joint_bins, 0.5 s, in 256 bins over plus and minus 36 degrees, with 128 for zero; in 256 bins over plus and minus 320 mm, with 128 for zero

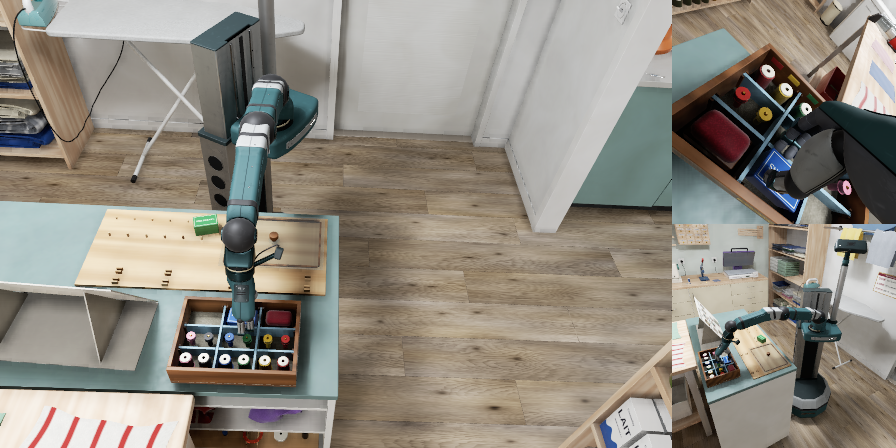R joints 64 67 31 57 0, 405 -664 63, -10 20 -97, 43 -87 -22, 26, tips 15 28 124, 21 69 126, 4 69 125. Torso joints 588. Base. Camera 846 -1197 1133, -27 62 -73, 89 45 6

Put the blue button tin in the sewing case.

128 122 140 123 129 74 128 128 128 128 128 128 128 128 128 128 128 128 128
